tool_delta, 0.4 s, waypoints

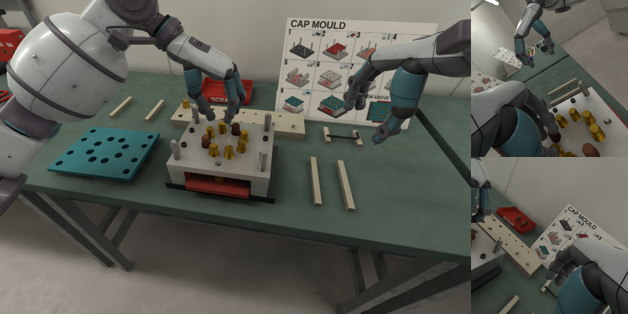R 244 220 331, -1 99 12, -9 -12 99, 70, tips 22 13 153, 33 103 155, 9 103 154. L -38 268 418, 12 99 -3, -99 12 9, 20, tips 20 -38 153, 35 -78 155, 9 -79 154. Base. Camera 412, 0 70 72, 100 0 0

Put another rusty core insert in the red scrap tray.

R501500500500500500501t500500500i500500500m500500500 L543522495501494469499t501500500i499500500m500500500 B500500500
